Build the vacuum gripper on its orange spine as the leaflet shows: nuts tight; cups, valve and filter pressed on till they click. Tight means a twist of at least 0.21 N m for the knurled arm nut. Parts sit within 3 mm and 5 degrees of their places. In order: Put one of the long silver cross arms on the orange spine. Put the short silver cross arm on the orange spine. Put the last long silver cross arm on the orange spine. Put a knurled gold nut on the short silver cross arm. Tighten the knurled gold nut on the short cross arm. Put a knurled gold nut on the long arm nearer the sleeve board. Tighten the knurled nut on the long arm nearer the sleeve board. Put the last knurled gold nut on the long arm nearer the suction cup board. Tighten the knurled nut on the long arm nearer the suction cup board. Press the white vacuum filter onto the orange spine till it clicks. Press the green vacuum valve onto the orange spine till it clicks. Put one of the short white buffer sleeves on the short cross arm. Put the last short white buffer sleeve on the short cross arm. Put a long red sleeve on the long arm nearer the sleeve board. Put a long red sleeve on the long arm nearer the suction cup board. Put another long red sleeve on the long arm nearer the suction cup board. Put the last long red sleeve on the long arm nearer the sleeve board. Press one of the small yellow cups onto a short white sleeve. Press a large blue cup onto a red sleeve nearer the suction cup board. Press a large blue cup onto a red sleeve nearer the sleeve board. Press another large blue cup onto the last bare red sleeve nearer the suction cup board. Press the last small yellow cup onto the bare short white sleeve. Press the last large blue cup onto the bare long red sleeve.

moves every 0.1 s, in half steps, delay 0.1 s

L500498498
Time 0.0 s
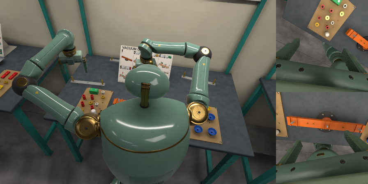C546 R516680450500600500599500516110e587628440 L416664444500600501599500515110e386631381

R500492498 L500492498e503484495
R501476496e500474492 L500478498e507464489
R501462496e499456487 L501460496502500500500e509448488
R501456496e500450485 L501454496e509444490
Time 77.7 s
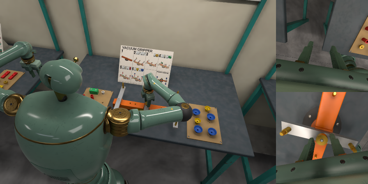C546 R522730442500600500540500409040e561670380 L341696467500600501598500482045e295654412

R500498500500482500500
R500500500500564500500
R500500498498602500500
R500500498498610500500
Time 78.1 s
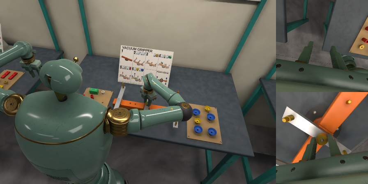C546 R522730442500600500554500416029e561670380 L341696467500600501598500482045e295654412

R500500498500612500500
R500500498500610500500
R500500498500608500500
R500500498500610500500
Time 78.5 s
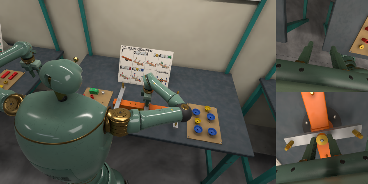C546 R522730442500600500475500403029e561672380 L341696467500600501598500482045e295654412

R500500498500610500500
R500500498500610500500
R500500498500610500500
R500500498500610500500
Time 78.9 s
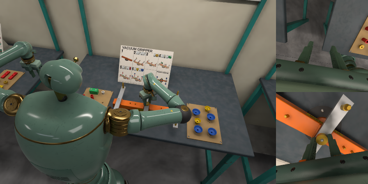C546 R522730442500600500412500452029e560675380 L341696467500600501598500482045e295654412

R500500498500610500500e500502498
R500500498500610500500
R500500498500610500500
R500500498500610500500
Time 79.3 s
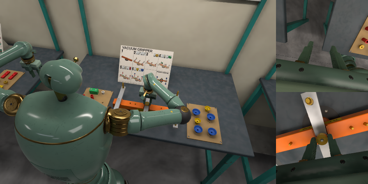C546 R522730442500600500406500533029e560676380 L341696467500600501598500482045e295654412

R500500498500610500500
R500500498500610500500
R500500498500610500500
R500500498498610500490
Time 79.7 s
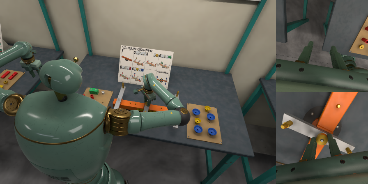C546 R522730442500600500461500592029e560679379 L341696467500600501598500482045e295654412

R500500498498612500500
R500500498500612500500
R500500498500610500500
R500500498500604500500
